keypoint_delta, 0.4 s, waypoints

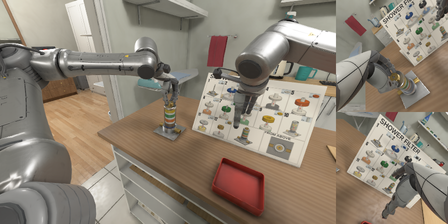R 252 238 408, 0 100 0, 58 0 81, 104, tips 9 -10 133, 25 112 135, 7 113 135, -11 113 131. L 9 237 545, 0 100 -2, -64 -1 -77, 23, tips 15 -31 134, 26 -70 135, 7 -70 135, -11 -46 60. Head 35 28. Camera 1282, 0 47 88, 100 0 0

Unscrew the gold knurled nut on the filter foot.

R500500500499500500499500500 L500500498532500509468499500t503474490i497514496m499513495r500501501
